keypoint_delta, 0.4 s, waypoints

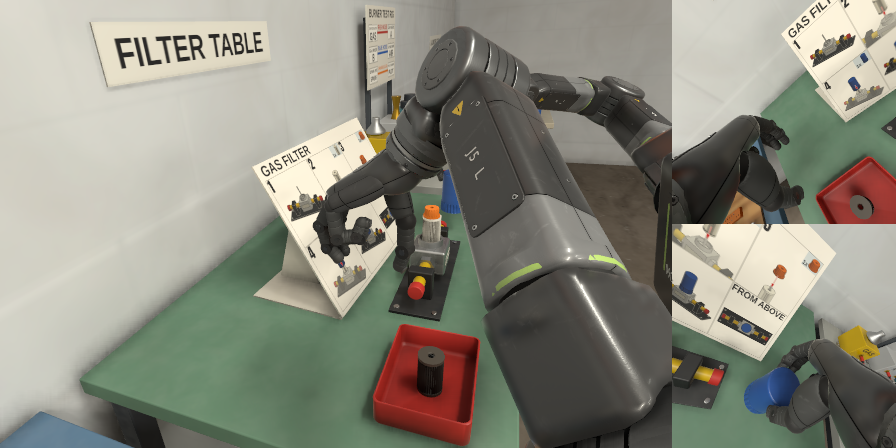R 260 320 924, 0 100 0, -81 0 59, 46, tips 15 16 124, 24 77 125, 6 78 125, -10 42 57, -22 41 51. L 26 241 430, 0 100 0, 89 0 -46, 60, tips 15 -10 124, 24 -84 125, 7 -84 125, -10 -40 66, -21 -39 60. Base. Camera 459, -2 42 91, 100 5 0

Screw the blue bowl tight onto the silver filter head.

R499496499489501510512501493t504542486i497478495m499479493r499501499l500500499 L500500500499501501499501501t500500500i500500500m500500500r500500499l500500500 B500500500
